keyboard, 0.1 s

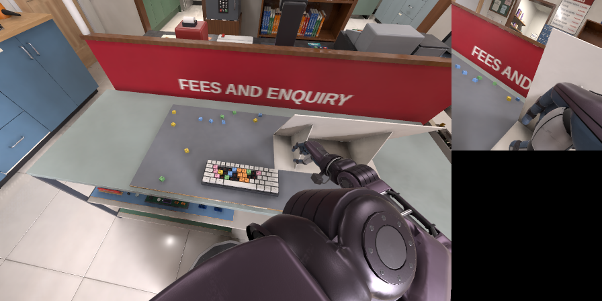R 243 482 327, -33 87 35, -6 -39 92, 14, tips 12 20 105, 13 58 105, 5 36 62, -8 34 55, -18 33 50. Base. Head -34 54. Camera 624, 0 81 58, 100 0 0

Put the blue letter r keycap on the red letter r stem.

> x1 B 20 13 0.6
